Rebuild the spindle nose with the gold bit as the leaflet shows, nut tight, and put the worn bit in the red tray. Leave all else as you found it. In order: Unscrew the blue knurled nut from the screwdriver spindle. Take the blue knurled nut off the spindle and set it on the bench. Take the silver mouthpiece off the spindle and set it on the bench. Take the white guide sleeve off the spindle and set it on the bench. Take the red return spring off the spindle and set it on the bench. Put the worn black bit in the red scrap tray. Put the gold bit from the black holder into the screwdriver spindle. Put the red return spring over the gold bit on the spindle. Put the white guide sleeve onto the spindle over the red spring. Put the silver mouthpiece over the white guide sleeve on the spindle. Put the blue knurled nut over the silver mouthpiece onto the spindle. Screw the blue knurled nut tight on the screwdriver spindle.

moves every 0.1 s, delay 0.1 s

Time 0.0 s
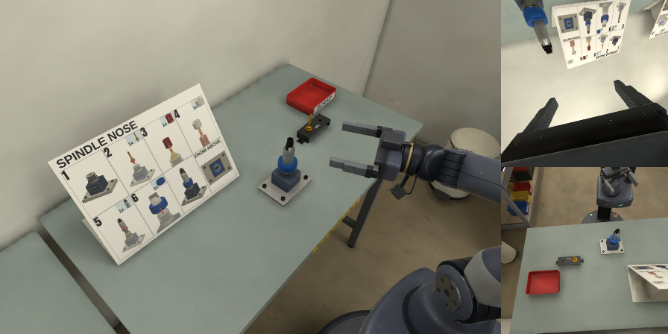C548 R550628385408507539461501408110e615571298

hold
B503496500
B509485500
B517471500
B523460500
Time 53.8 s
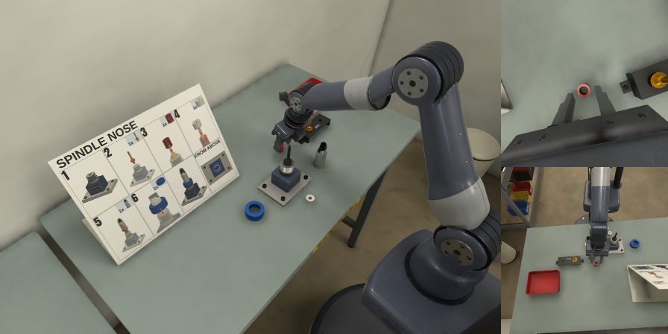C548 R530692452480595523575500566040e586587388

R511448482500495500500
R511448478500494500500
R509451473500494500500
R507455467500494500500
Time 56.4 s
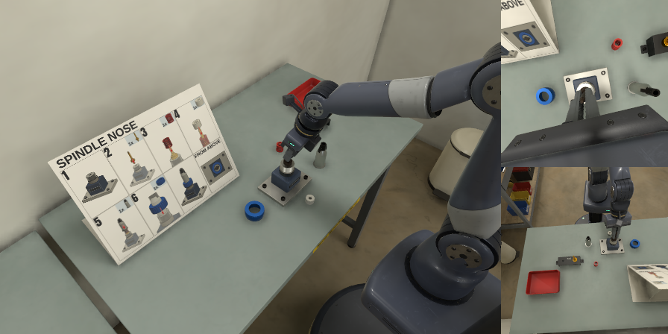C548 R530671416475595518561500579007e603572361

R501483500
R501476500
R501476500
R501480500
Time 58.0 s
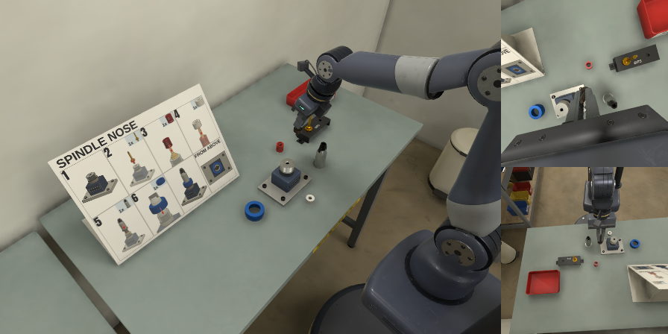C548 R539660440475594523570501572007e605572366

R518502548503510502500
R518502549503510502500
R518502550503510502500
R519502549503511502500
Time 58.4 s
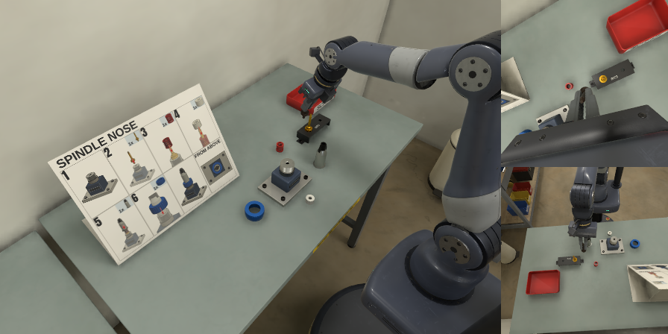C548 R547661461477592530580500561007e603576375

R519502548503511502500
R519502548504510502500
R519502548504510501500
R519501548503509501500
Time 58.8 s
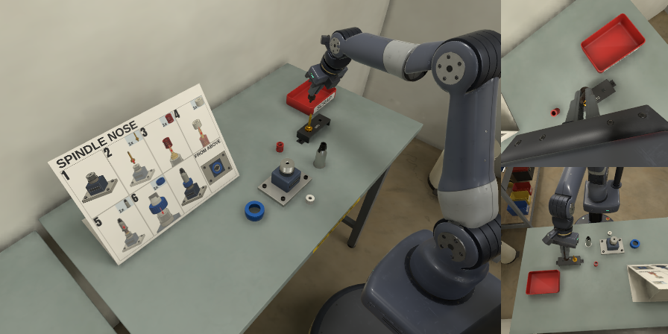C548 R555663483479590538588500547007e602581387

R519502548503509501500
R518504547503508501500
R517507544503507501500
R513509533502505501500
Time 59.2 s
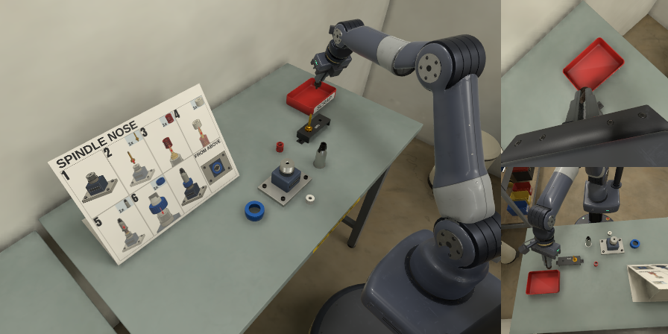C548 R563664504483589543593500536007e601589400

R507509519502503501500
R503505508
hold
hold
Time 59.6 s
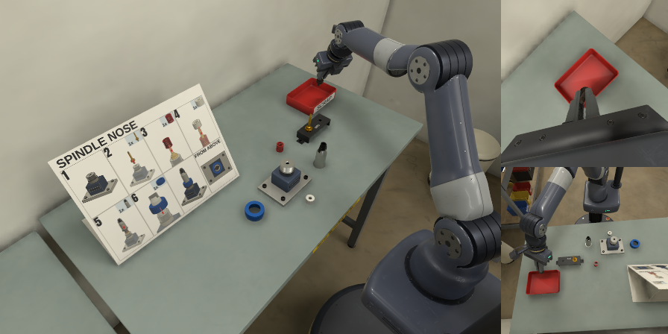C548 R566668512484588546595500532007e601595407

hold
hold
hold
R500499498
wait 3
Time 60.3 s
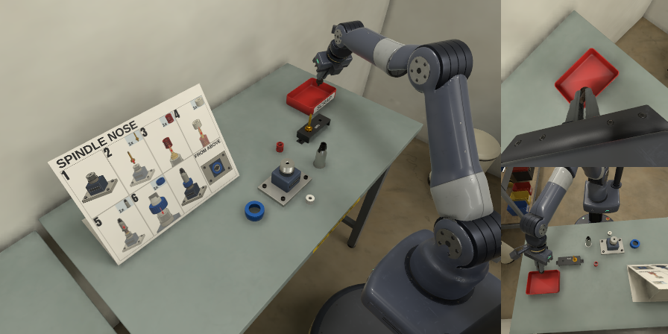C548 R566668511484588546595500532007e601595407

R497505510502500501500
R492513521506500502500
R489523529510500503500
R488526531513500504500
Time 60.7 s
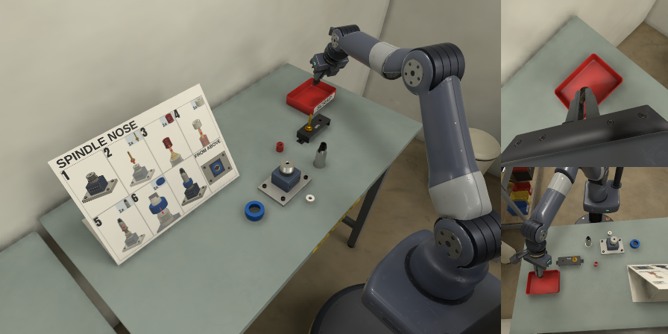C548 R563672518483585550595500532007e600598410

R491532525512500504500
R495533515511500504500
R499525506507500503500
R501517502503500501500
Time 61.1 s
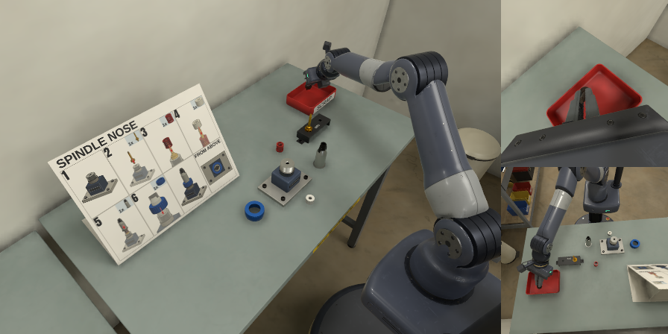C548 R560686527479575563595500532007e598607416

R501509500
R501507499
R501504499
hold
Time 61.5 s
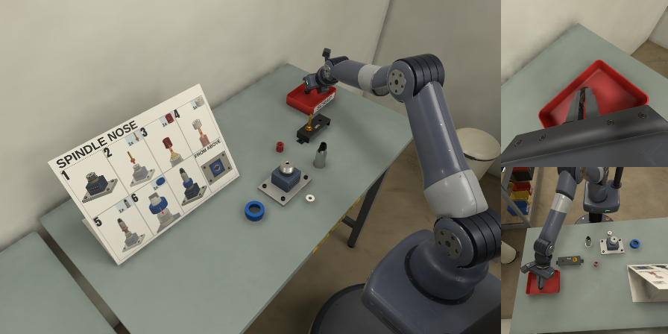C548 R560690528478573564595500532007e597609418

hold
R500501499500500500531
hold
hold
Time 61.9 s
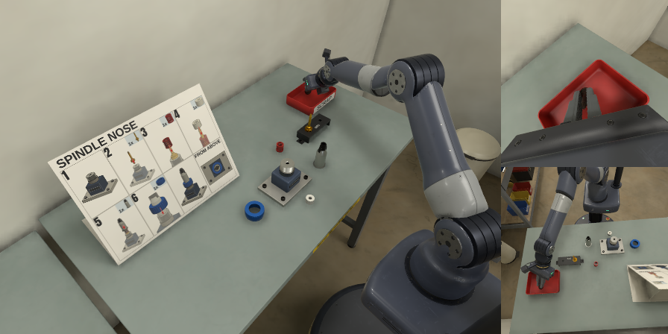C548 R560690527478573564595500532016e597609418

R501499499
hold
hold
R501492496499499500500
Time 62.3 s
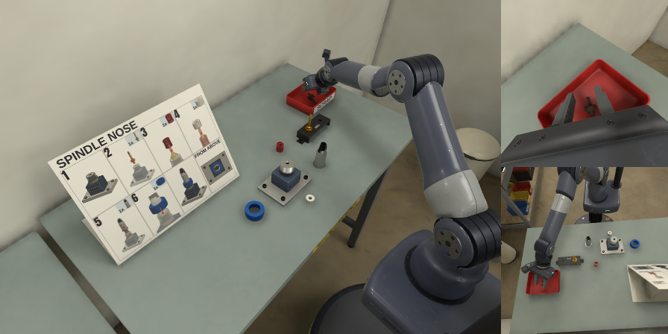C548 R560691528478573564595500532038e597609418

R502480491498498499500
R502472480497497499500
R500471466495495498500
R499475455492492497500
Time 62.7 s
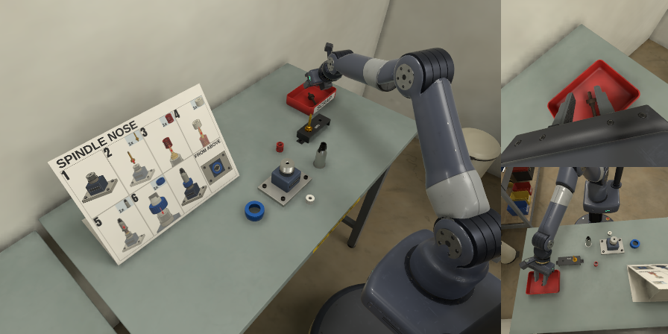C548 R561682521477576561593500536038e599603414

R499481449490491496500
R499486448490490495500
R498488446490489494500
R498490446490489494500
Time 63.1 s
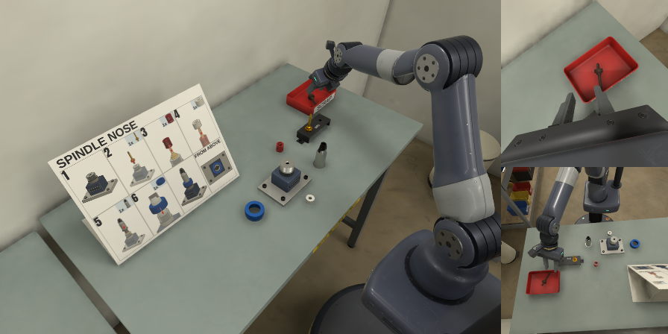C548 R560674500474585547587500549038e601590402

R499490447490490494500
R499491447491491494500
R498492447492491494500
R497498456494493496500
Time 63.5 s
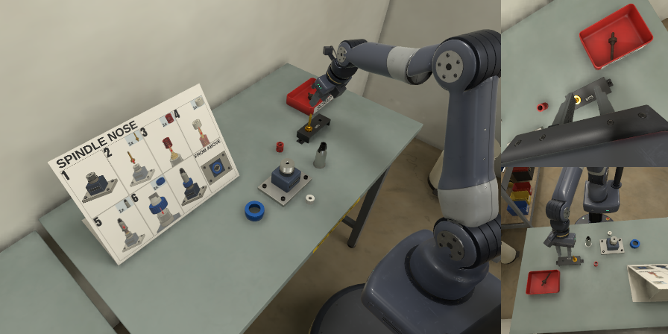C548 R559670477477592532579499561038e603582389

R497505471495496497500
R498508485497498498500
R499504494
hold
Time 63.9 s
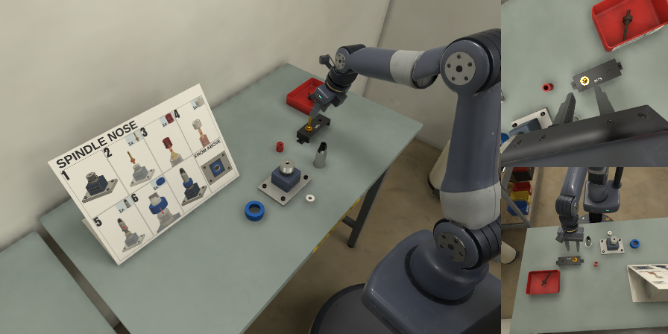C548 R557672466479594525576500565038e604579383

hold
R500500500
hold
hold
R501500500
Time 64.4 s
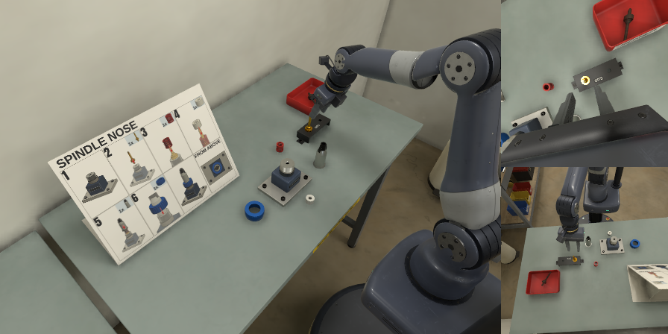C548 R557672466479594525576500565038e603579383

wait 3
R498509503500499500488
R496519507
R494526509500500500500
R494526508
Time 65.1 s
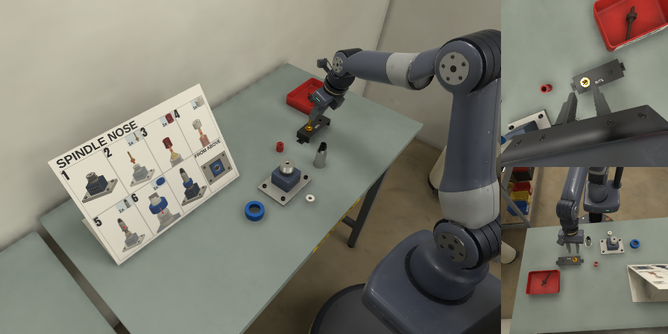C548 R557675467478594525575500566031e602581387

R495520506
R497513504
R498509502
R499507501
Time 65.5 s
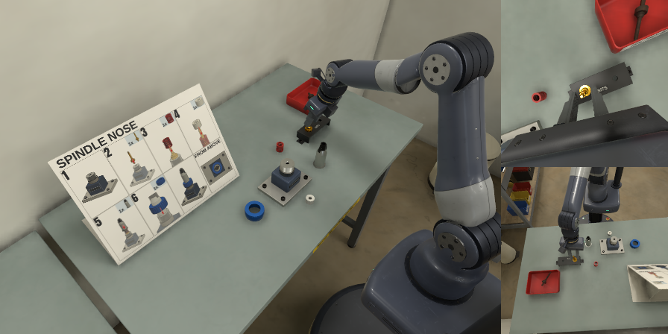C548 R554686471479594525576500565026e599585392

R500504501
hold
hold
hold
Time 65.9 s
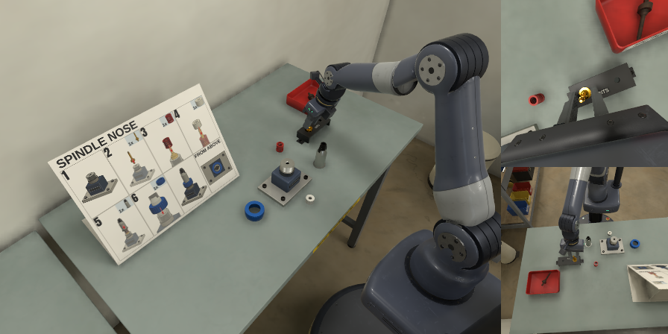C548 R554688471479594525576500566026e598586394

hold
hold
R501498499
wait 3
R501499499500500500474
hold
hold
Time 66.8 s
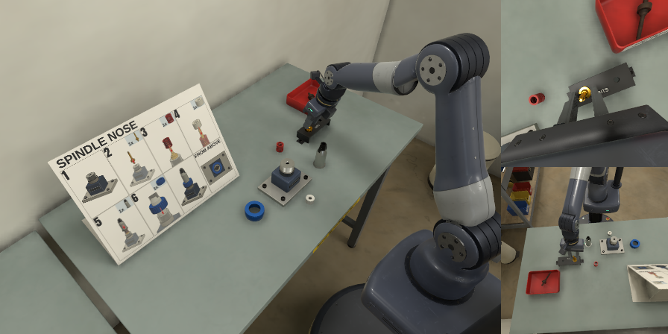C548 R554688471479594525576500566026e598585393

R500500500
hold
hold
R501495499
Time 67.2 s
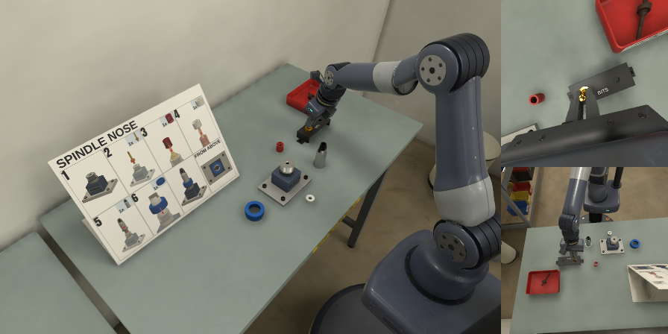C548 R554688471479594525576500565008e598585393

R501487499
R500476499
R500466497
R498459491
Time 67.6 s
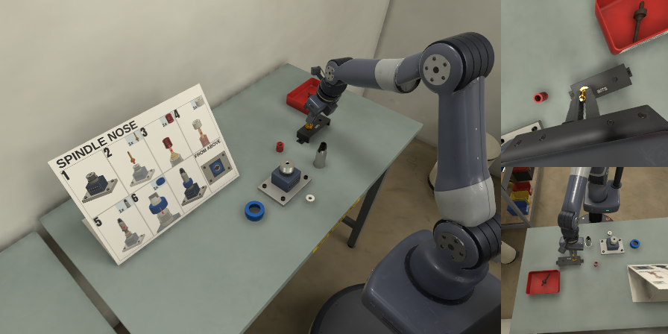C548 R554682471479594525576500565007e599584391

R493457482
R488463472
R485473463
R483483457
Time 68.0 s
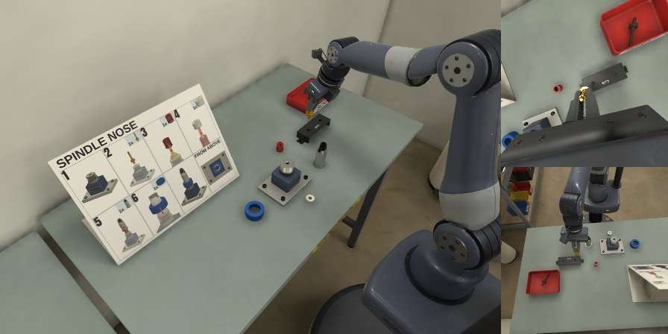C548 R550665464479594525576500565007e602578381

R482490454
R481494452
R481496453
R481497452
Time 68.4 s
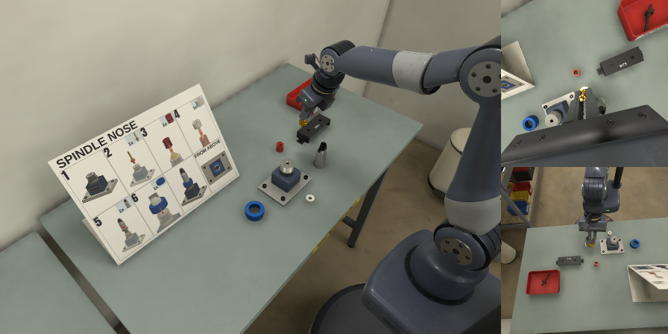C548 R542660444479594525576499565007e604573368

R482499453
R483503455
R485507461
R489510472
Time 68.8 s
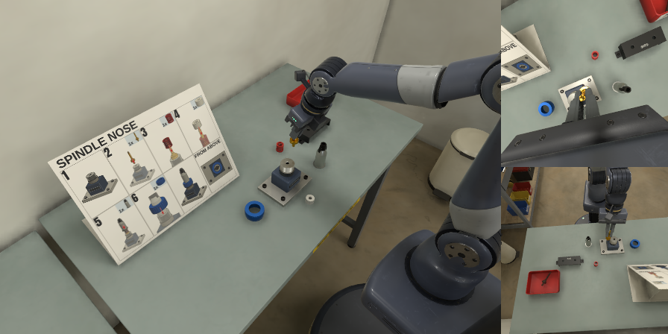C548 R534660424479594525576499565007e606571359

R494512486
R499510496
R500504500
hold
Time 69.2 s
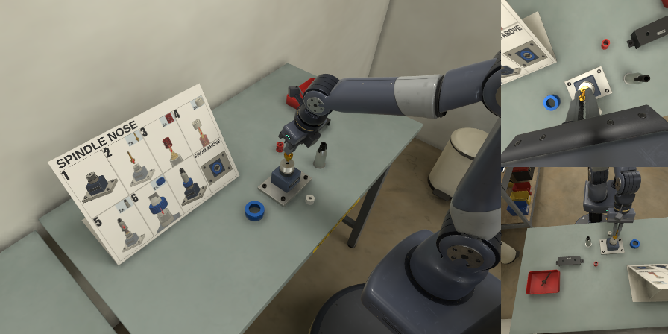C548 R530665416479594525576500565007e605571358

R501499500
hold
R501500500
R501501500
R501503500
R501504500
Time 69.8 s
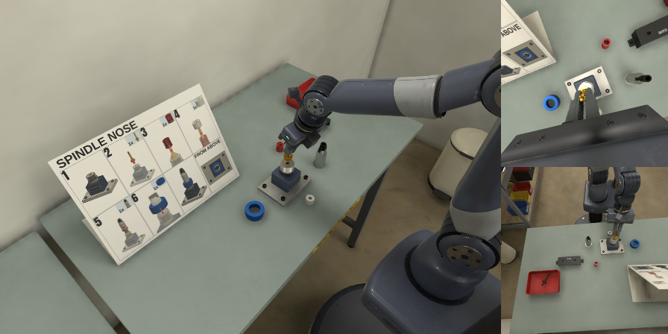C548 R530665416479594525576500566007e605571358

R501505500
R501506500
R501504500
hold
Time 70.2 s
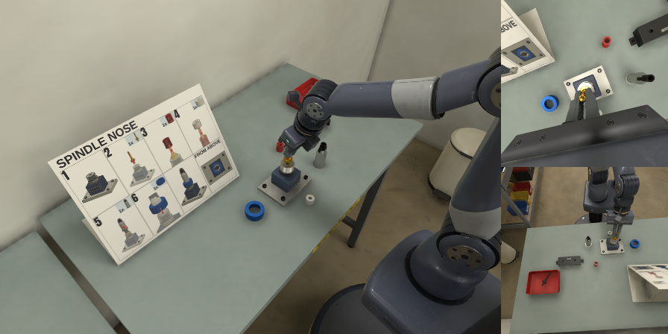C548 R531668416479594525576500566007e604571359

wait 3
R501500501
hold
hold
R501503501
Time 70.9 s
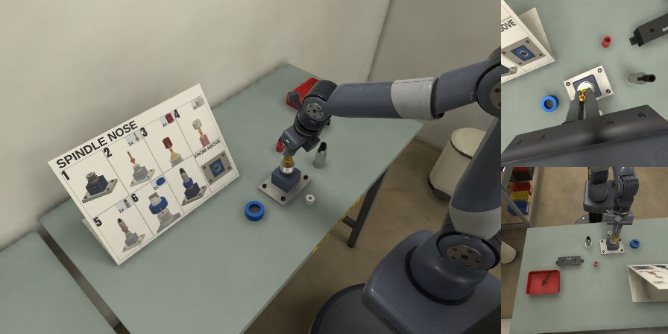C548 R531668416478595524575500566007e604572359

R501506501
R500506501
R500505501
hold
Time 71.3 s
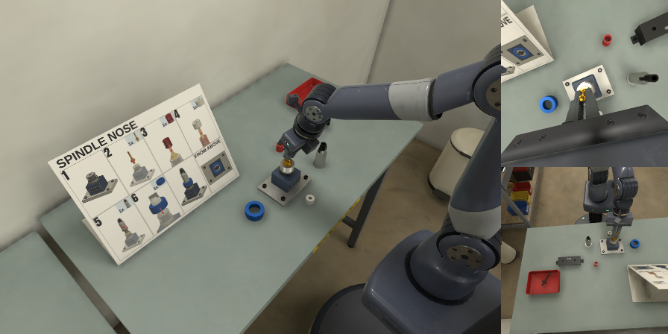C548 R530671416479595524576500566007e603572360

hold
R501502501500500500533
hold
hold
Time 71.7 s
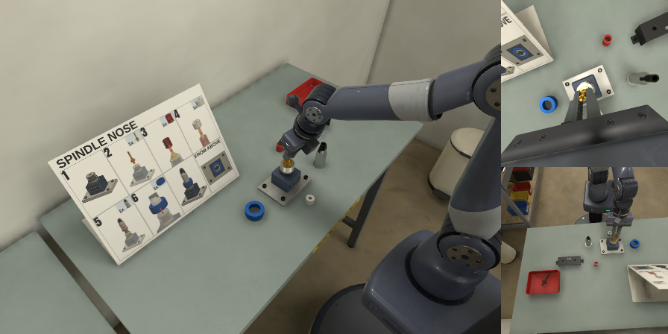C548 R531671416479595525576500565014e603572360

hold
hold
hold
R501497499
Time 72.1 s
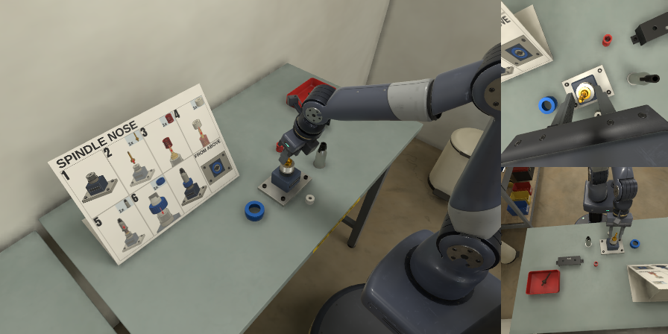C548 R530671416479595525576500565040e602572360

R504485496
R507472494
R510464498
R511465507
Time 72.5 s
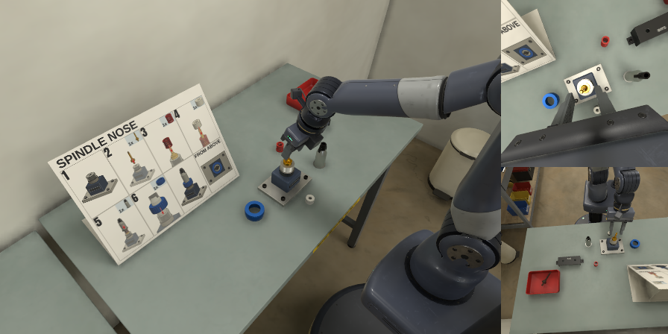C548 R532663414478594525575500566040e606571357

R509482526
R506501543
R504515550
R502522548
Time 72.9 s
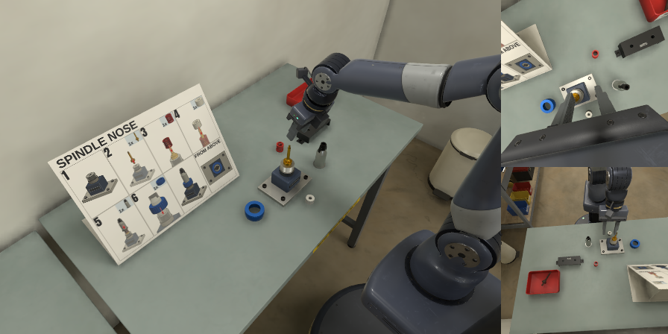C548 R536658428478595524576500566040e608571359

R498530541
R495538535
R493542528
R492542521
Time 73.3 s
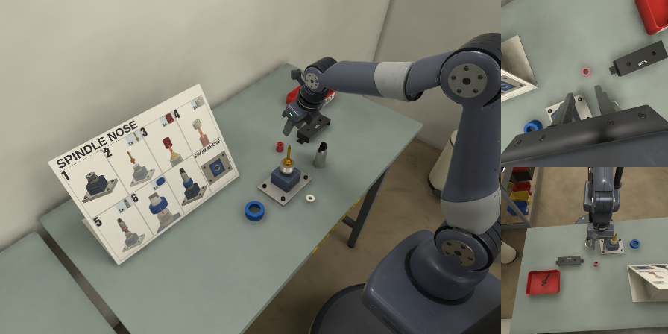C548 R534672445479595524576500566040e598576373

R493535513
R495525508
R498512503
hold
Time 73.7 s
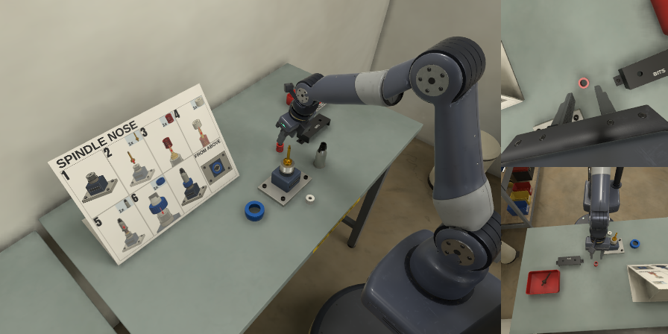C548 R532686450479595524576500566040e591582383

R501500499
hold
hold
hold
R498511503
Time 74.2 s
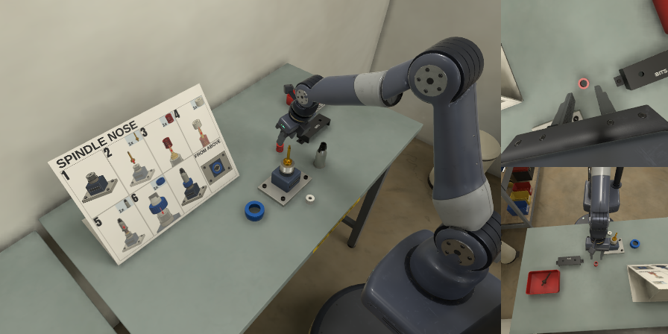C548 R532686450479595525576500566040e590583383

R495522506
R495523507
R496518505
R498514503
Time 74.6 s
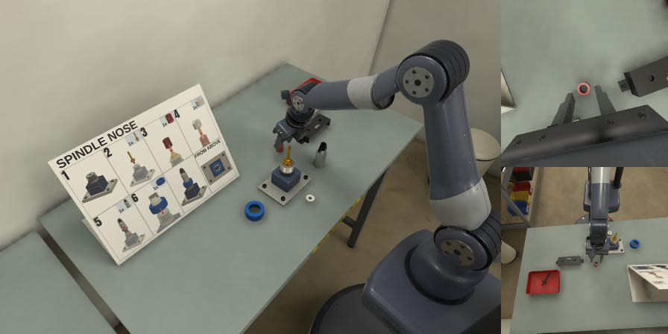C548 R530693452479595525576500566040e587586387

R498510502
R499505501
hold
R501499500
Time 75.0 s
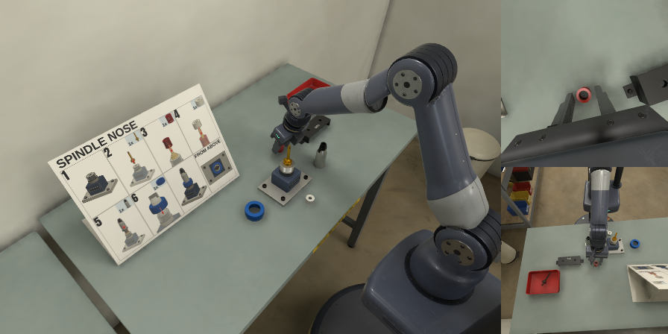C548 R529698454479595525576500565040e584589390

hold
R501499500500500500471
hold
hold
hold
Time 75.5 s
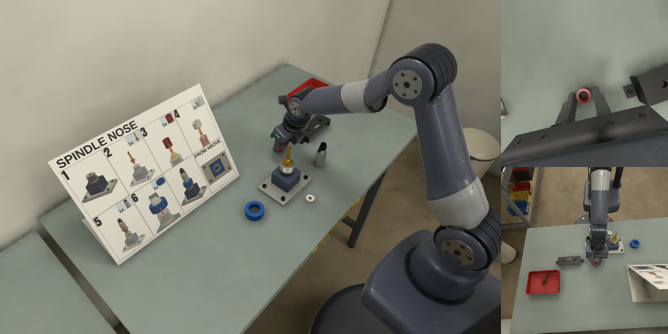C548 R529698454479595525576500566027e584589390

hold
hold
R501498499
R501490499501499501500
R501480498
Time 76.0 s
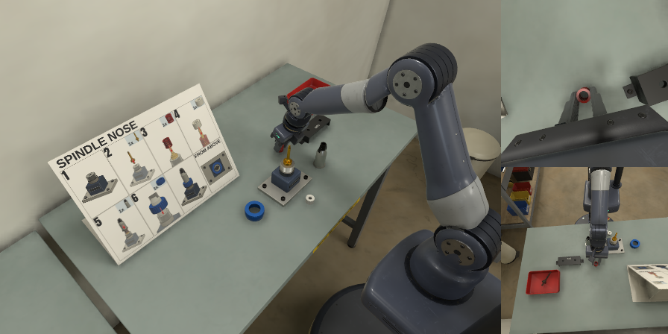C548 R529698454479595525576500566023e584589390

R501466492500498500500
R501456484499496500500
R502454476500495500500
R502456469500494500500
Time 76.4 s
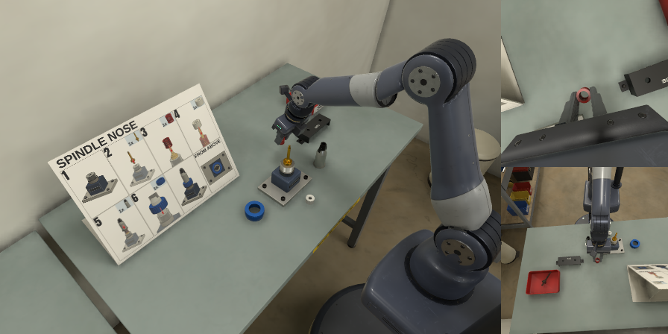C548 R529685450477594524573500568023e589583383

R503459464500494499500
R503461462500494500500
R503464461499494500500
R503465460499494500500
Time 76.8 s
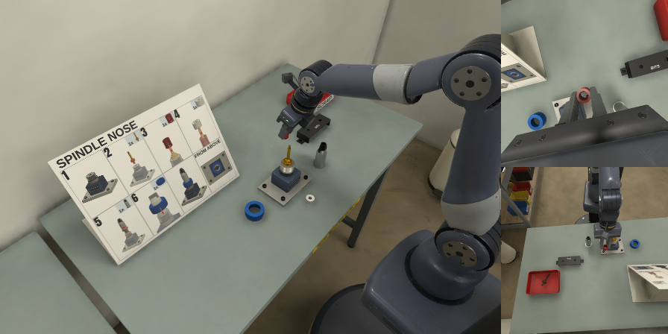C548 R529667435475594523567499574023e599575369

R503471461499495500500
R503478465500497500500
R502493477500498500500
R502505489
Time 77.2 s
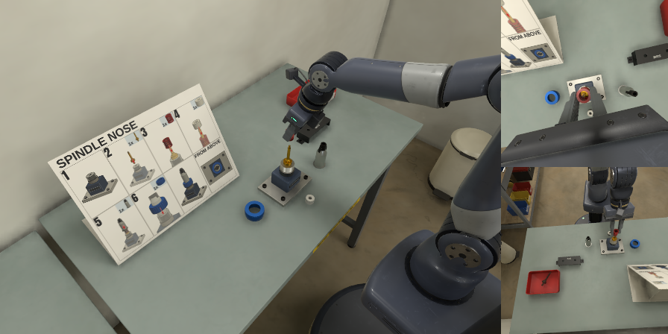C548 R530654419474594521561500579023e608570357

R501507497
hold
hold
hold
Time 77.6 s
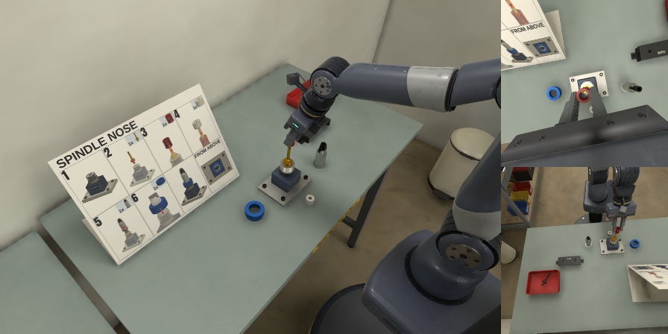C548 R531655416473594520561500580023e609570356

R500504500
R500509500
R500513500
R501515500
R501520500
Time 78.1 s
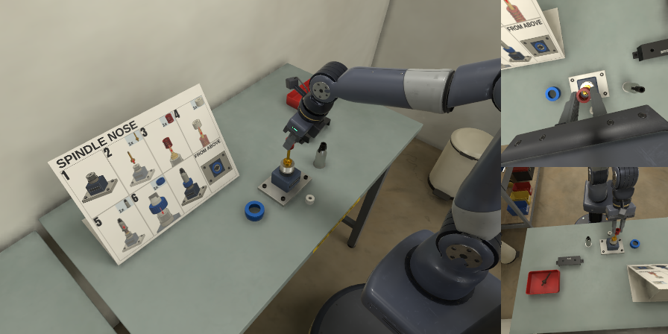C548 R530658416473594520561500580023e608570357

R501523500
R501521500
R501515500
R501511500
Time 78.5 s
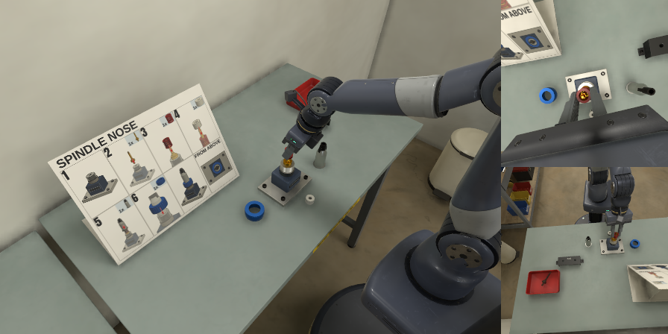C548 R530668416473594520561500580023e605571359

R501509500
R501506500
hold
hold
